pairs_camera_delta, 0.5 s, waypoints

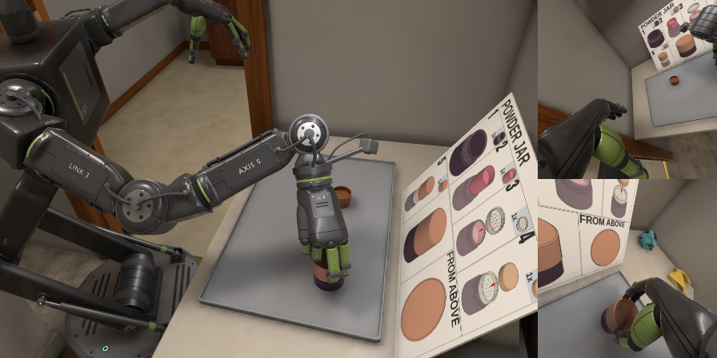R 108 141 705, 7 77 63, 15 62 -77, 51, tips 16 13 124, 25 78 125, 7 79 124, -10 42 56, -22 41 51. L -111 -273 888, 7 77 63, -99 11 -2, 96, tips 15 12 123, 21 -106 124, 4 -106 125, -13 -107 122, -28 -104 102. Camera 624, -7 -77 -63

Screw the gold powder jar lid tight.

R: position x=-1 y=-2 z=+0 rotation rx=+1.3 ry=+14.7 rz=+12.8 grip=+4 thumb thumb_x=+0 thumb_y=-3 thumb_z=+0 index index_x=+0 index_y=+3 index_z=+0 middle middle_x=+0 middle_y=+2 middle_z=+0 ring ring_x=+0 ring_y=-1 ring_z=+0 little little_x=+1 little_y=-1 little_z=+1 | L: position x=+1 y=+1 z=+0
